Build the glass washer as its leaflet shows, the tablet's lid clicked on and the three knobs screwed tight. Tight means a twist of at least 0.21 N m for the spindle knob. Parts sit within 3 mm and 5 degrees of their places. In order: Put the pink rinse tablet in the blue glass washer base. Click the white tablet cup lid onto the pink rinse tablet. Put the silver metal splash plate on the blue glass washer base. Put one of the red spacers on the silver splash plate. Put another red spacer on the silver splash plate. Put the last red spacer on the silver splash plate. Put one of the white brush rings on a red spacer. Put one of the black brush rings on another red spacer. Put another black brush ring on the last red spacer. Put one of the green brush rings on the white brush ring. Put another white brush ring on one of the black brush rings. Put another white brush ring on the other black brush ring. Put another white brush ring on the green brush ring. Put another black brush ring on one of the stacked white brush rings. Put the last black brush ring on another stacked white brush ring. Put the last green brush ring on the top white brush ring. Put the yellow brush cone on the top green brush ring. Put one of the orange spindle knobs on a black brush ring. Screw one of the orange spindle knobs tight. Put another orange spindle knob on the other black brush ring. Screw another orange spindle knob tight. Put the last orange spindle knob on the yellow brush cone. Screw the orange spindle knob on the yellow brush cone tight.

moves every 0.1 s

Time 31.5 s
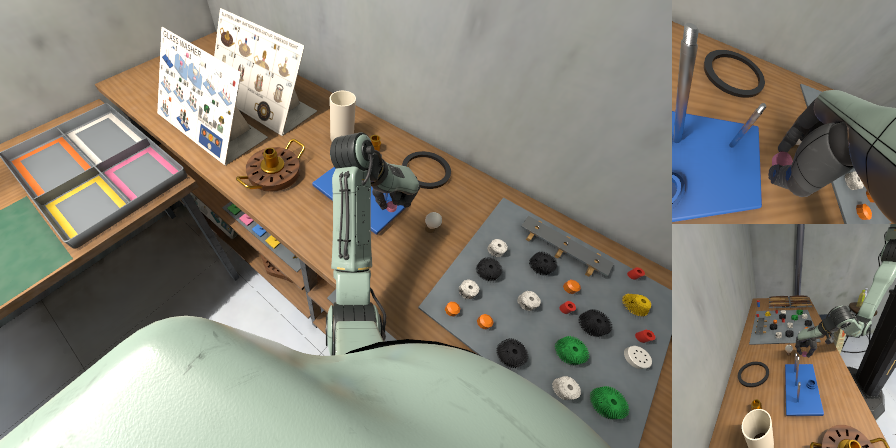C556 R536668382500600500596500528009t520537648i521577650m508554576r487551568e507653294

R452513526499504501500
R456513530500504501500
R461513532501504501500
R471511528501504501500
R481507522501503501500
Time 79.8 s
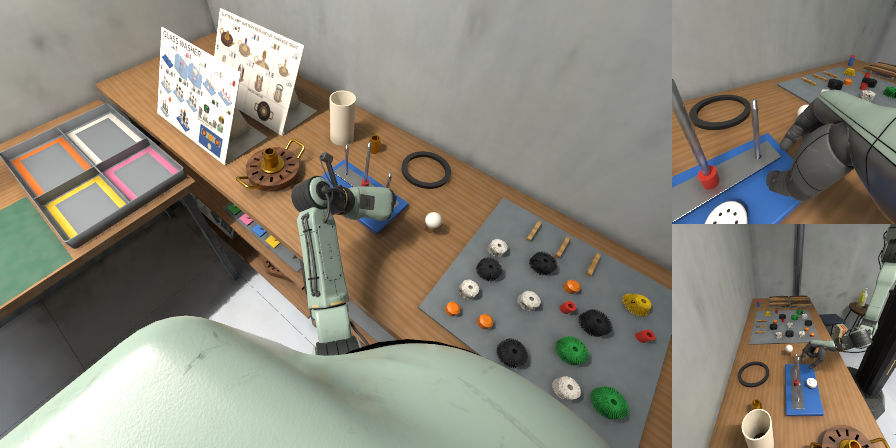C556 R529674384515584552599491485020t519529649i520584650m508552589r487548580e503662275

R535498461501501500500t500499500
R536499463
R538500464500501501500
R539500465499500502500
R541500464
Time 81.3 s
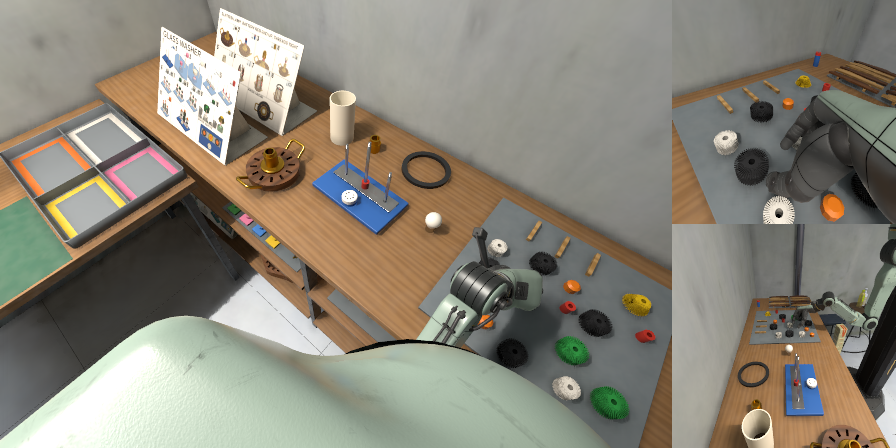C556 R596672330508587549598501483022t519528649i520585650m508552590r487548580e512667245

R547501475498503500500
R547501477497503500500
R547499479497503500500
R548499479498503500500
R548501477498503500500
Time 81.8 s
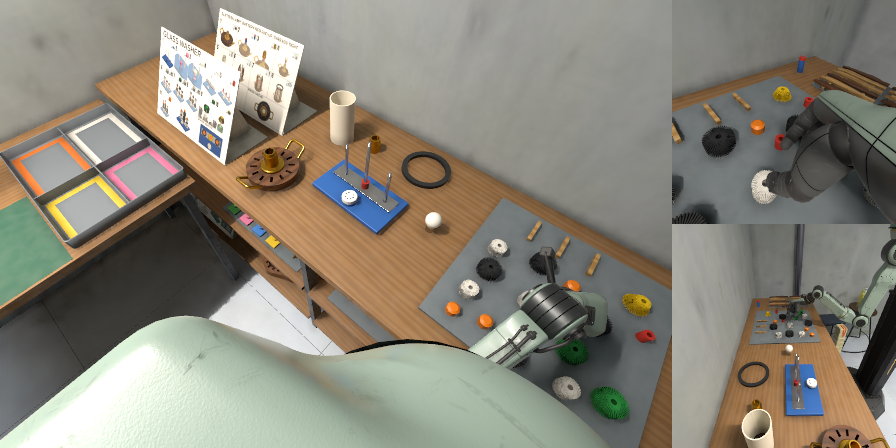C556 R625672315508589545598502478022t519528649i520585650m508552590r487548580e525666251

R548502476498503500500
R548502478498502500500
R548501480498502500500
R548500481
R547500480499502500500
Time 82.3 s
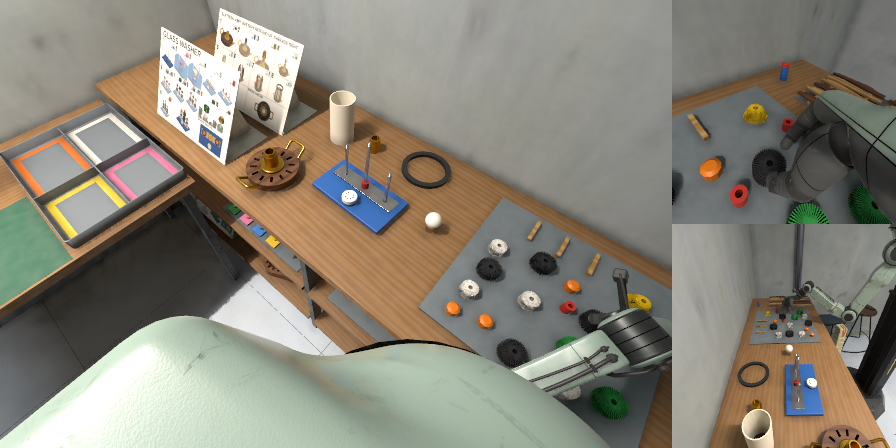C556 R649673304509590543597502475022t519528649i520585650m508552590r487548580e543661254

R548501480499502500500
R548501481499502499500
R538500485
R526499489
R513499494499501499500
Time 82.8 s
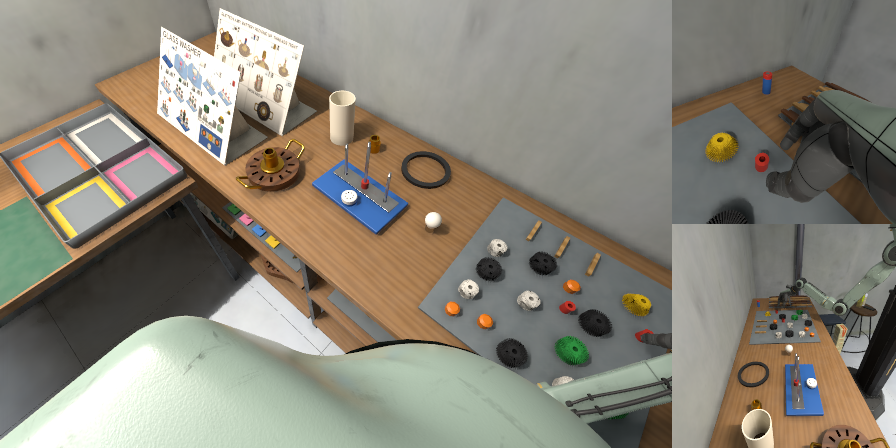C556 R674674293509591541596503473022t519528649i520585650m508552590r487548580e559653254

hold
hold
hold
hold
R500501501
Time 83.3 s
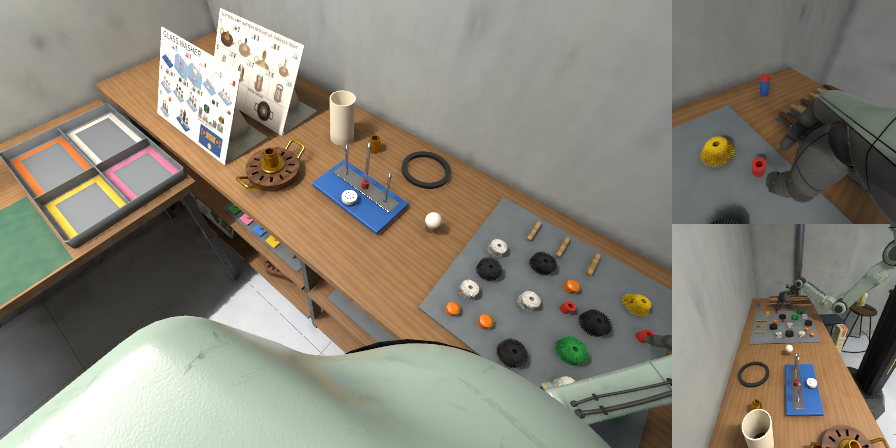C556 R675674293510591541596502473022t519528649i520585650m508552590r487548580e559653254

hold
R500500501
hold
hold
hold
R504510510
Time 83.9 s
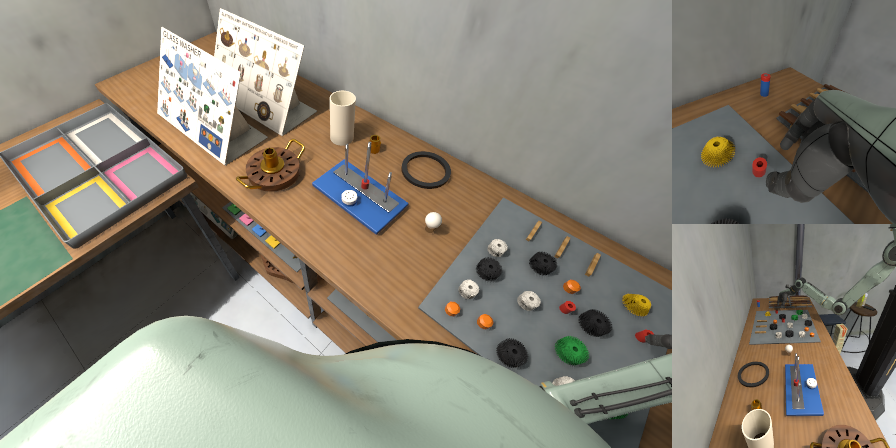C556 R676674294510591541596502473022t519528649i520585650m508552590r487548580e560653254

R508521519t500502500i500497500
R508525518t501504499i501496499m500500499
R505524513t501508499i501492499m500500497r500500497
R502516507t500502500i500497500m500500501r500500501
R500507501t500502501i500497501m500500501r500500501
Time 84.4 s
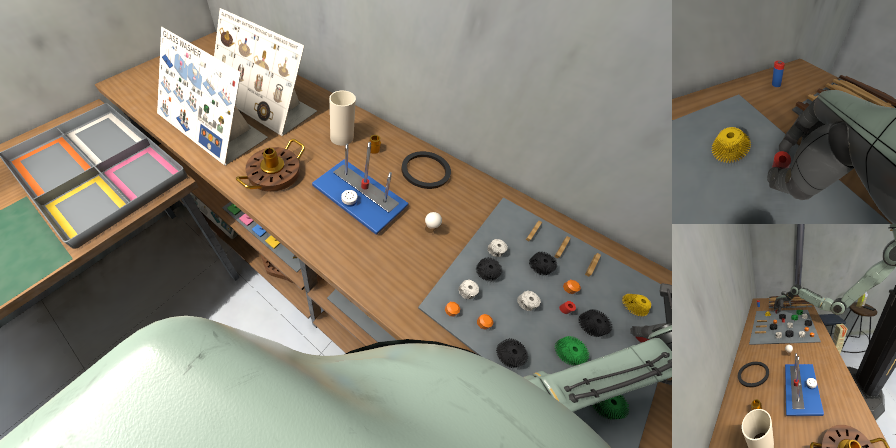C556 R678685301510591541596502473013t520533648i520579650m508552588r487548578e560652257

Rt499502501i500497501
Rt500504500i501495500
Rt500505500i501493500
Rt500505500i501493500
Rt500502499i500497499
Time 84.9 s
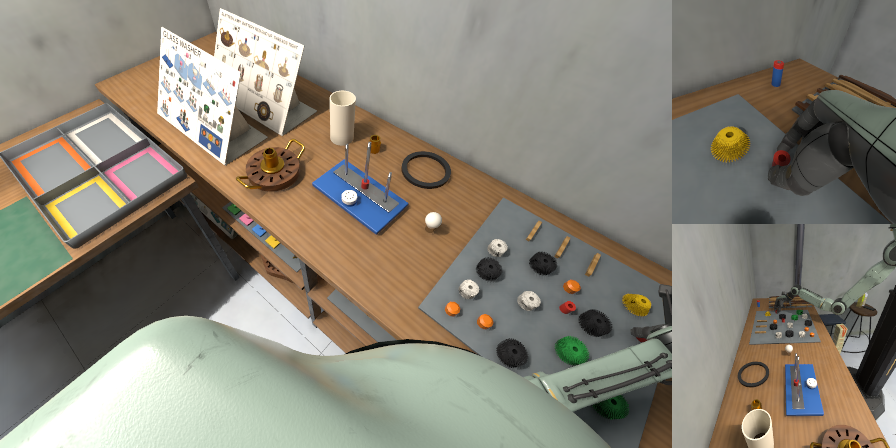C556 R678686301510591541596502473008t519536649i521574651m508552589r487548580e560652257

Rt501507498i501493497m500500498r500500498
Rt501512496i501489496m500500496r500500496
Rt501515496i502487496
Ri502487496m500500496r500500496
Ri502486495m500500496r500500497
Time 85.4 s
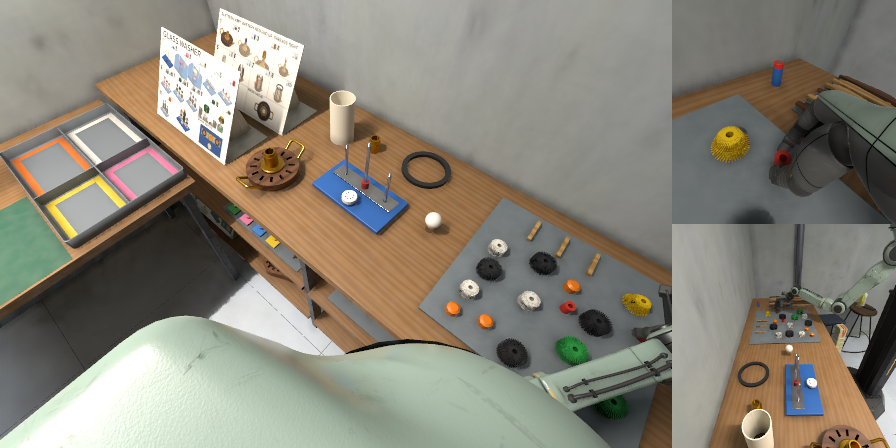C556 R678686301510591541596502473007t519537648i521573650m508553585r487549575e560652257

Rt502514496m500500496r500500497
Ri502486496m500500496r500501497
hold
Ri502487496m500500496r500501497
R500493499
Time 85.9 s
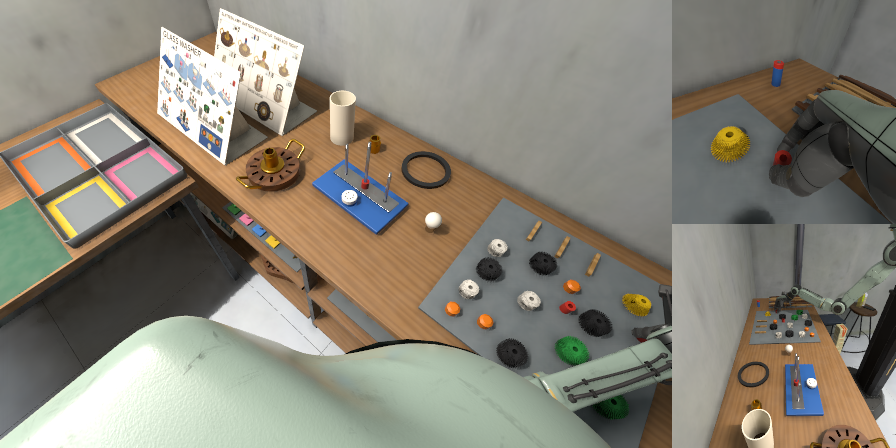C556 R678686301510591541596502473006t519537648i521573650m508553579r487550571e560652257

R500480499m500500497r500501497
R494474505m500501498
R484477516i502486495r500501498
R474482526m500501499r500501499
R465484533500499500500t502515496
